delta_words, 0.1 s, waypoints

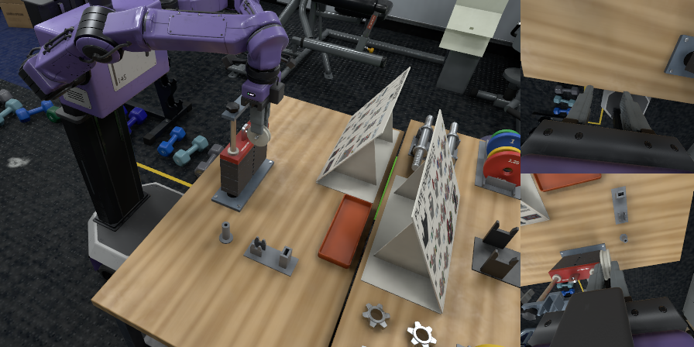R 23 530 711, 0 100 0, -44 0 -90, 15. L 45 739 1184, 0 100 0, -44 0 -90, 47. Base. Camera 1631, 3 69 72, 100 -5 0

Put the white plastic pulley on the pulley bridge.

R left 2 up 61 away 66 ccw 1 close 7 L up 1 tipaway 0 B500500500
